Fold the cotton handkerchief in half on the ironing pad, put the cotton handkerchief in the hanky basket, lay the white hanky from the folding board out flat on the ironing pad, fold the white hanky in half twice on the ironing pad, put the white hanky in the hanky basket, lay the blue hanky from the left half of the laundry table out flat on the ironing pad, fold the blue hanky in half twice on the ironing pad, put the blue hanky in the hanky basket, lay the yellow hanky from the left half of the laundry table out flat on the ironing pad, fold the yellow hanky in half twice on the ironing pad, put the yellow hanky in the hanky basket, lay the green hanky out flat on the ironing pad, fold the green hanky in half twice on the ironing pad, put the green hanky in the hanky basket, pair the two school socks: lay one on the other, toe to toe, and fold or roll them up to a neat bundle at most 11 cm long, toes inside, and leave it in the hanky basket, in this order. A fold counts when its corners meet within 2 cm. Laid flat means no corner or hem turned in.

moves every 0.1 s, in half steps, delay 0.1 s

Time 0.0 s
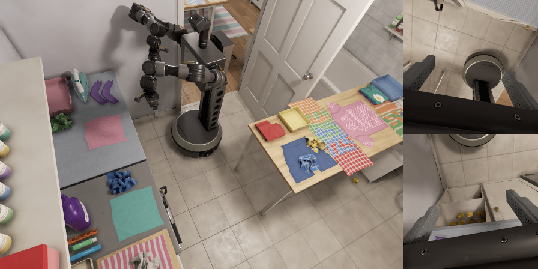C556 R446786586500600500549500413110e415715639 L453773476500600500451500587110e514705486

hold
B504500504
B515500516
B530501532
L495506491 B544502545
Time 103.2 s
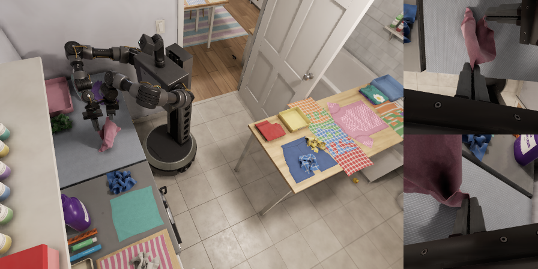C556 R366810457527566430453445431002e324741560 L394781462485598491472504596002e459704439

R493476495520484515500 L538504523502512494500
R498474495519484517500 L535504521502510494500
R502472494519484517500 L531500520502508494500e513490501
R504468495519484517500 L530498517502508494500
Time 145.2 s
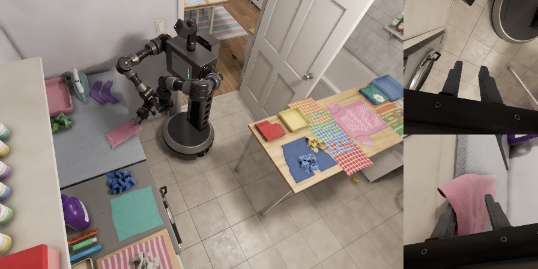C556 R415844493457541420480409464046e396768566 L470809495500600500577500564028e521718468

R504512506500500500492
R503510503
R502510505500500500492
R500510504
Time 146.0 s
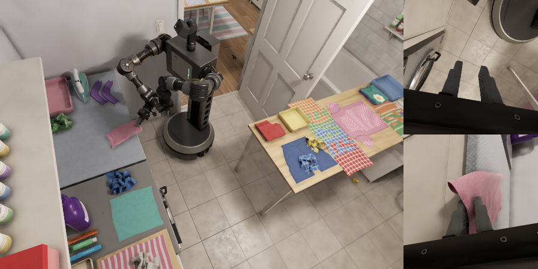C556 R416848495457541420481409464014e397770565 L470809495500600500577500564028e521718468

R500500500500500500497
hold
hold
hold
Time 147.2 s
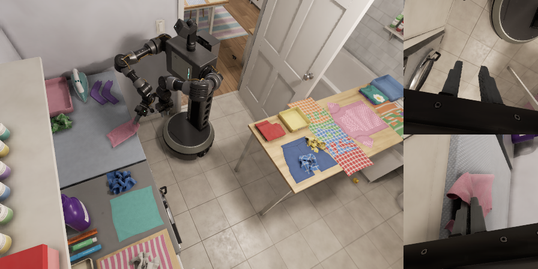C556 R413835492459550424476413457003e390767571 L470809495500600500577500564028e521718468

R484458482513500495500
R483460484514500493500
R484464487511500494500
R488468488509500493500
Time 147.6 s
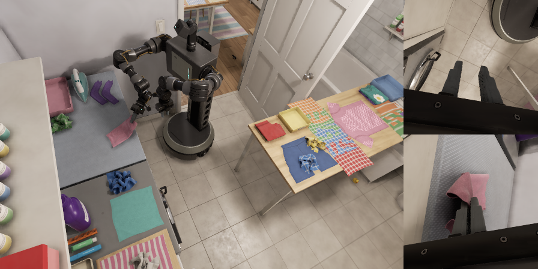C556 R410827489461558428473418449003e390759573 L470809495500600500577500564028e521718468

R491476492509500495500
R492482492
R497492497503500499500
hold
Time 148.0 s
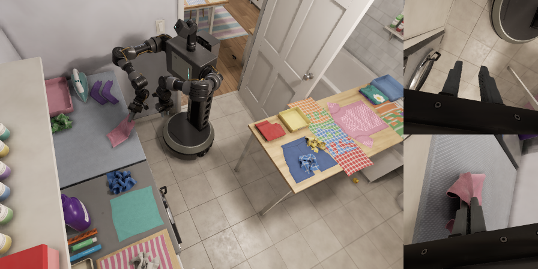C556 R408824488463561430471421446003e390756573 L470809495500600500577500564028e521718468

R500498500
hold
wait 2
R494488499504502495500
R487476499507502490500
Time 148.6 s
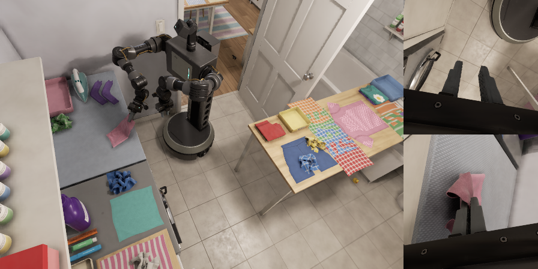C556 R408823488463562431470421446003e390755573 L470809495500600500577500564028e521718468

R484460497509502484500
R481452498512502481500
R477446497514504478500
R477446497514504478500
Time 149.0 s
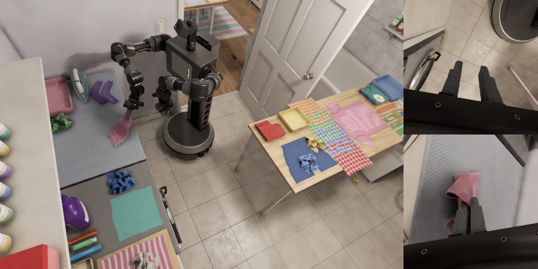C556 R404815487469571436461429441003e388750576 L469809495500600500577500564028e521718468

R477446497513504479500
R477444497514504478500
R478446500514506478500
R480446502512508477500
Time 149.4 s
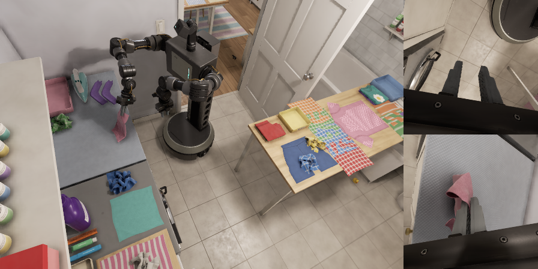C556 R399802486481581445447445436003e388741580 L470809495500600500577500564028e521718468

R482448507514510478500
R487452516514514478500e514460502
R492460523513520479500e517452507
R496466531510522481500e513452510
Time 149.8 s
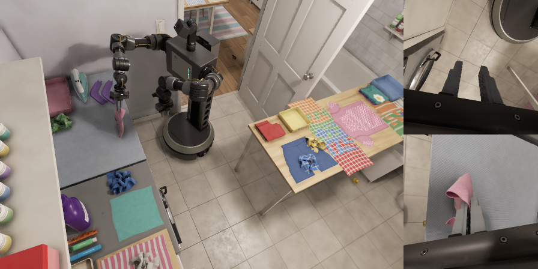C556 R396793489489588453435458437003e390736580 L469809495500600500577500564028e521718468

R499470532510524481500e512458512
R499470534512524481500e512462512
R499472534512524483500e512462512
R499472532512524483500e513462514
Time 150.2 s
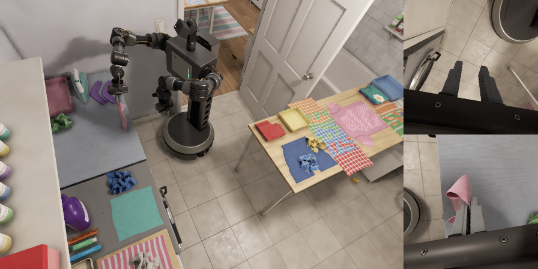C556 R396787495494592461420472447003e392727582 L470809495500600500577500564028e521718467

R499472534512524483500e513464516
R500472535510524482500e511466515
R500472535510526482500e509468519
R500474537510526482500e507468520
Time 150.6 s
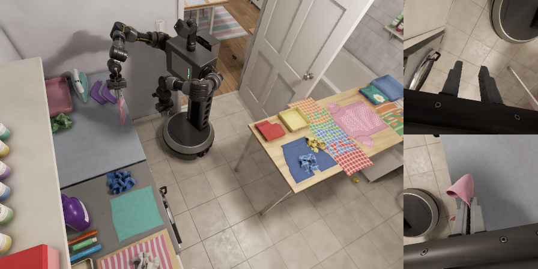C556 R396781502499595468409486460003e394719585 L470809495500600500577500564028e521718467

R501478538508526486500e503470523
R505482539507528488500e500472530
R509486541504530491500e496476535
R510488543502532494500
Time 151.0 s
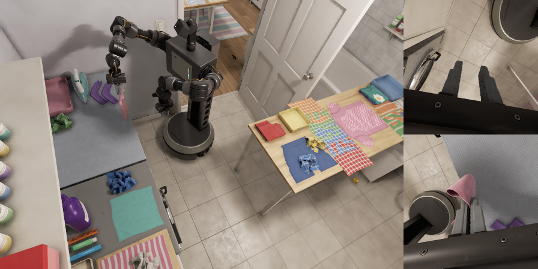C556 R397777510503596473402497478003e395713591 L470809495500600500577500564028e521718467

R511494541502532496500
R511496541499530497500e486488538
R511498540498530499500e492482540
R512498542498532499500e495482537
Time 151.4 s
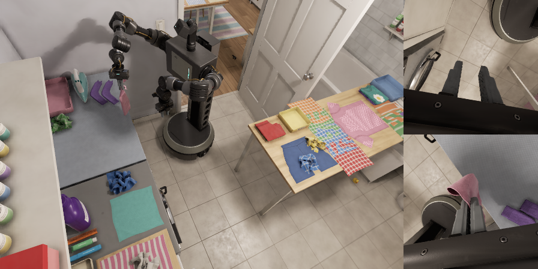C556 R399776519498596472400499503003e392709601 L469809495500600500577500564028e521718467

R512500542500532500500
R512500542500532500500
R512500542498532499500e500484530
R512500542498532499500e506476531
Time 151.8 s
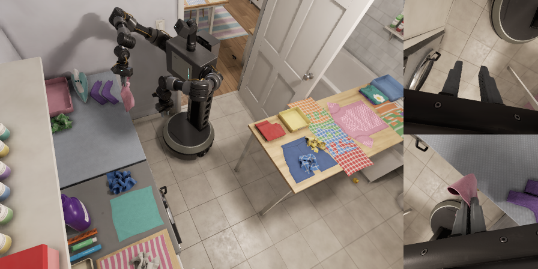C556 R401776527493596472403499524003e391707605 L470809495500600500577500564028e521718467

R512500542500530500500e508478527
R512498542499530502500
R512498542499532502500
R512500542498532499500e510480524
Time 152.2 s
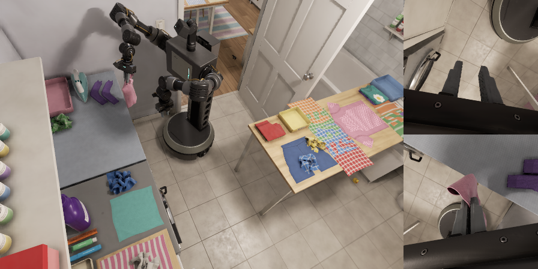C556 R404776536486595473410499544003e392703611 L470809495500600500577500564028e521718467

R511500540498530499500e518474525
R511500535500526500500e516476520
R508500527500520500500
R506500518500514500500
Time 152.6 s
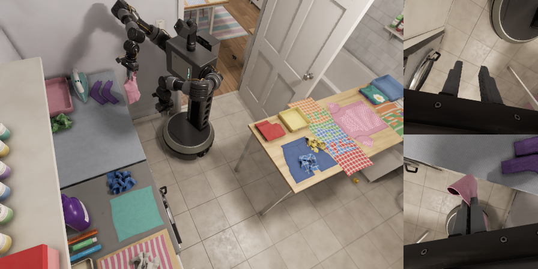C556 R407776544481595476421500562003e395699616 L470809495500600500577500564028e521718467

R501500509
hold
hold
hold
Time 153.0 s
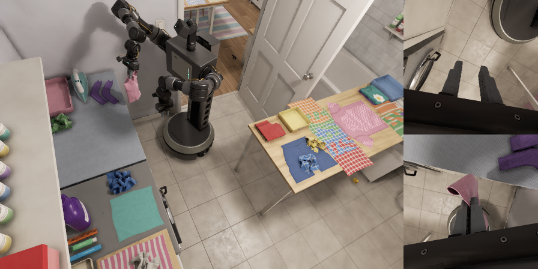C556 R407776545480595476424500565003e395698617 L469809495500600500577500564028e521718467

hold
hold
B501500500
B507500500
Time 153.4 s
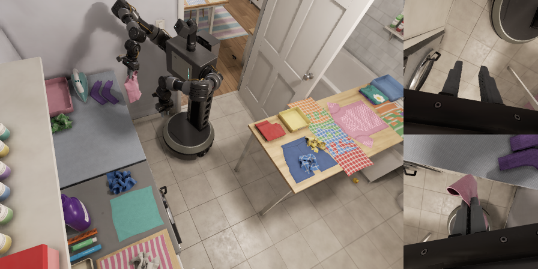C556 R407776545480595476424500565003e395698617 L470809495500600500577500564028e521718467

B519500500
B532500500
B543500500
B553500500
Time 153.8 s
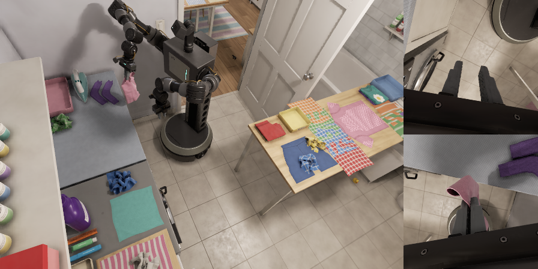C556 R400775539480595476424500565003e390698612 L463809489499600499577501564028e515718462

R497502497 B559500501
B563500501
B563500500
B563500500
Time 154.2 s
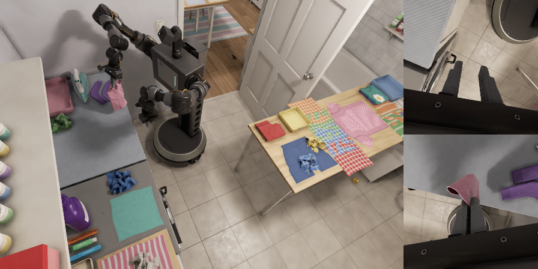C556 R379776518480595476424500565003e367698589 L442809468500600500577500564028e493718440

B557500500
B550500500
B540500500
B529500501
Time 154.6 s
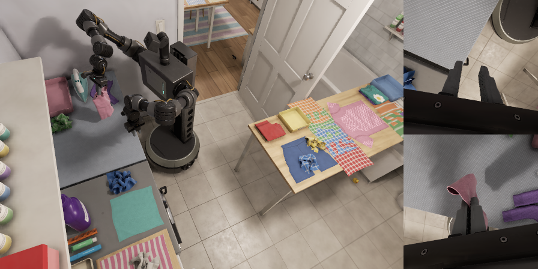C556 R364776503480595477424500565003e355698577 L427810453500600500577500564028e480718427

B516500500
hold
hold
hold
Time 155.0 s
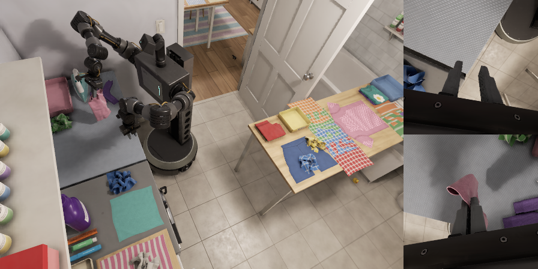C556 R360776499480595477424500565003e349698571 L423810449500600500577500564028e474718422

hold
R497502497
hold
hold
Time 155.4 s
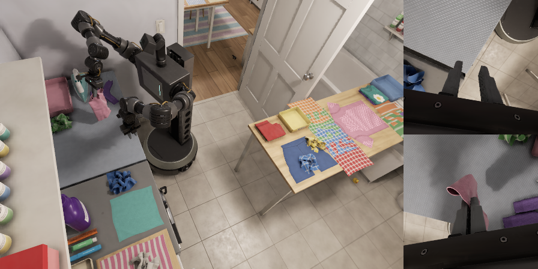C556 R360776499480595476424500565003e349698571 L423809449500600500577500564028e474718422

hold
hold
hold
hold
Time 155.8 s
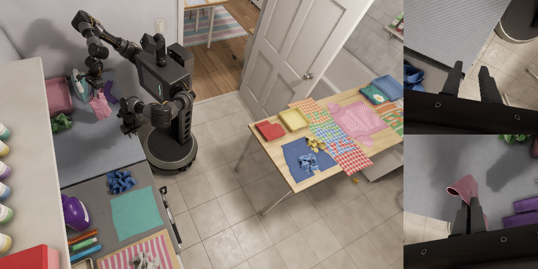C556 R360776499480595476424500565003e349698571 L423809449500600500577500564028e474718422

hold
hold
hold
hold
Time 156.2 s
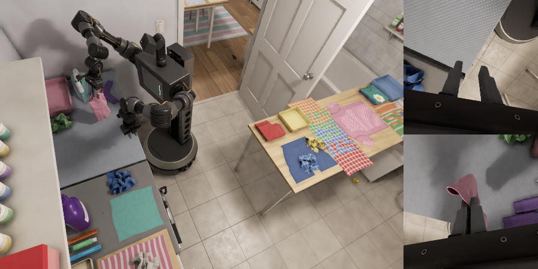C556 R360776499480595476424500565003e349698571 L423809449500600500577500564028e474718422

hold
hold
hold
hold
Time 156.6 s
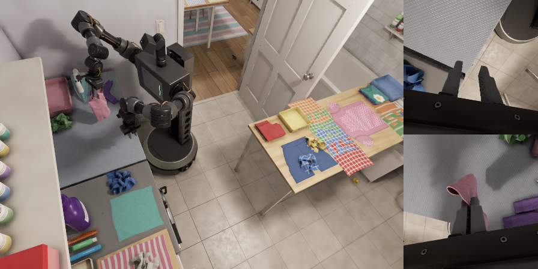C556 R360776499480595476424500565003e349698571 L423809449500600500577500564028e474718422

hold
hold
hold
hold
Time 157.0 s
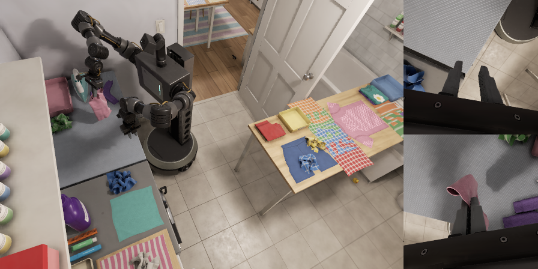C556 R360776499480595476424500565003e349698571 L423809449500600500577500564028e474718422

hold
hold
hold
hold
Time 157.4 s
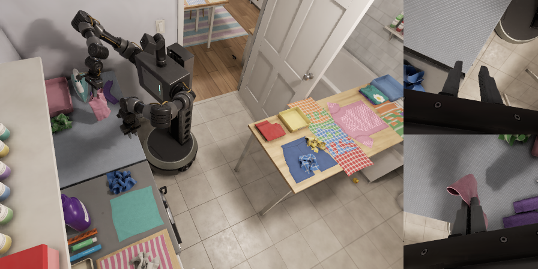C556 R360776499480595476424500565003e349698571 L423809449500600500577500564028e474718422

hold
hold
hold
hold
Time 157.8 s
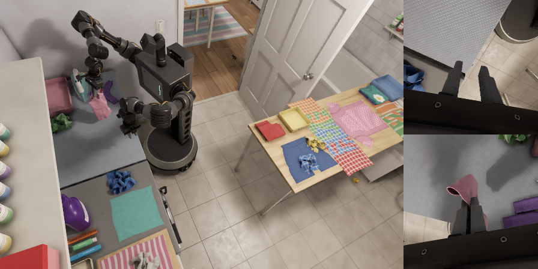C556 R360776499480595476424500565003e349698571 L423809449500600500577500564028e474718422

hold
hold
hold
hold
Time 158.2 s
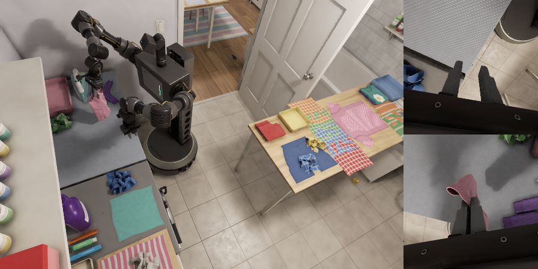C556 R360776499480595476424500565003e349698571 L423809449500600500577500564028e474718422

hold
hold
R497500501
R497498503
R494498504500502500500
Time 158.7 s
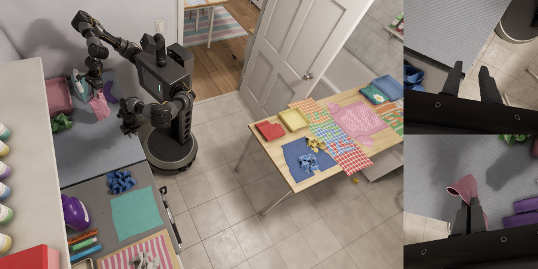C556 R360776499480595476424500565003e349698571 L423809449500600500577500564028e474718422

R491498505
R488498508500504500500
R482496512500506500500
R473496517499508502500
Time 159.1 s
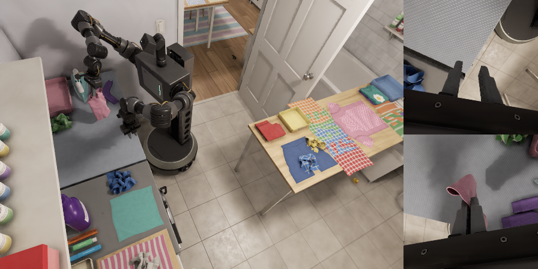C556 R358775501480595477425500566003e348698572 L423809449500600500577500564028e474718422

R465494522499508502500e500494530
R456492527499510502500e505488539
R448490530500512500500e499492543
R440488538499516502500
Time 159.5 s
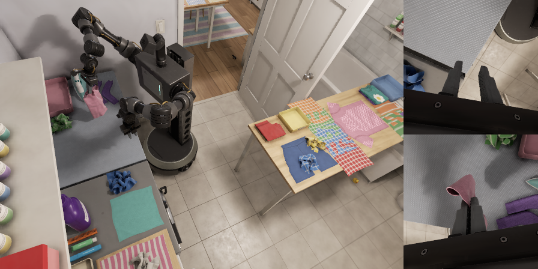C556 R350774505477595478429500571003e348698578 L423809449500600500577500564028e474718422

R433488541499516502500
R425488544499518502500
R420486544499520502500
R417488543498520504500
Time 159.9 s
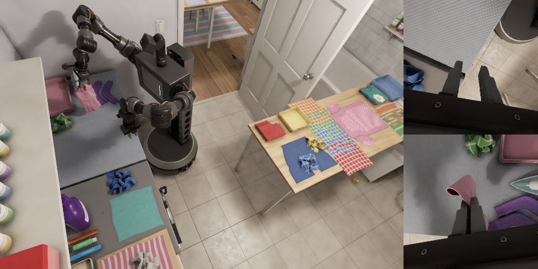C556 R336772514474595480438500579003e345699588 L423809449500600500577500564028e474718422

R413488537498518504500e490510533
R407492525498516504500e490510518
R399494511498516504500e487514501
R397498502498514504500e486516487
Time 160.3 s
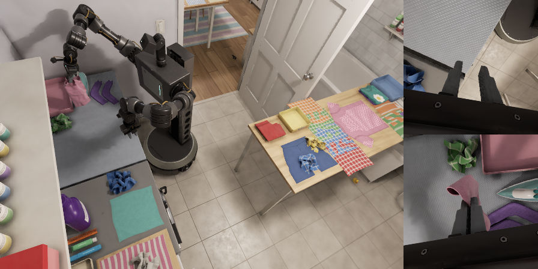C556 R317769521470594482449500586003e342702594 L423809450500600500577500564028e474718422

R399502496498512504500e487514479
R403502493498510504500
R405500492498510504500
R413500491498508504500
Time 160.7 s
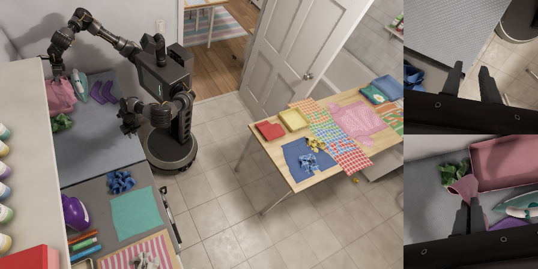C556 R294770521468593484457500590003e339706589 L423809449500600500577500564028e474718422

R419500491498508504500
R429500494498508504500
R438500493498506504500
R446500494500506504500
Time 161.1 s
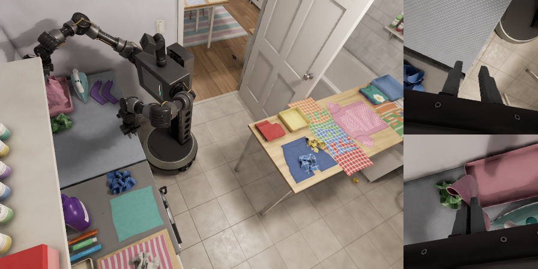C556 R279770520465593485462500592003e337709581 L423809449500600500577500564028e474718422

R452500495
R463498495499504502500
R474500495
R482500497499502502500
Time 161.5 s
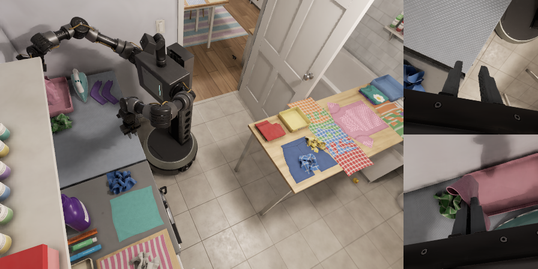C556 R271770519464592486464500593003e337711576 L423809449500600500577500564028e474718422

R487500501
R491498501
hold
R501502498
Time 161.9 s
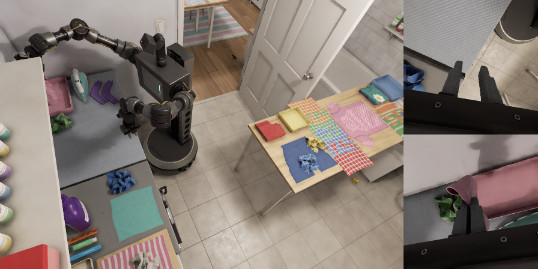C556 R268770519463592486464500593003e336712574 L423809449500600500577500564028e474718422

R503508499
R500520500
R499532502
R499544502
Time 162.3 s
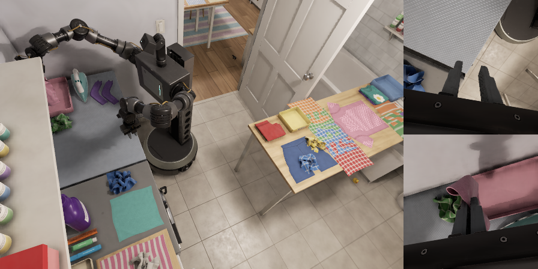C556 R268773519463592486464500593003e336713574 L423809449500600500577500564028e474718422

R497548501
R497544501
R499536502e483526510
R500526500e486520507
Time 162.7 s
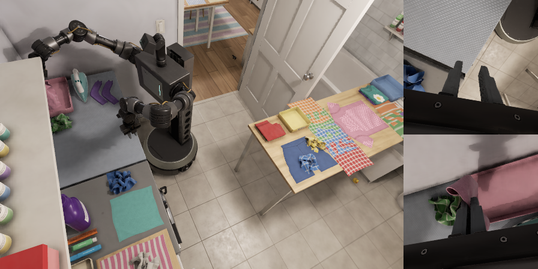C556 R268782519463592486464500593003e332717576 L423809449500600500577500564028e474718422

R500514500
hold
hold
hold
